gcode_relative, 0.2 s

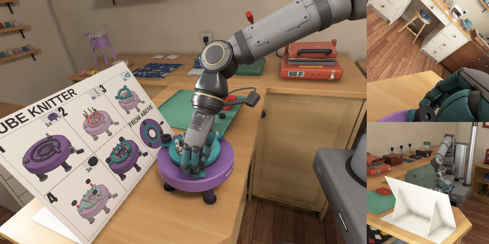R 480 131 119, 0 0 -100, 44 90 0, 19, tips 10 24 104, 16 54 105, 2 58 106. Base. Camera 419 448 425, 23 -82 -52, -97 -20 -11

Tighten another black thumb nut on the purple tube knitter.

G91 G1 X0.0 Y0.0 Z0.0 A0.0 B0.0 C0.0 S20.3
M100 (thumb) -1.4 -6.0 1.1
M100 (index) -0.4 4.4 0.9
M100 (middle) -0.5 2.8 0.6
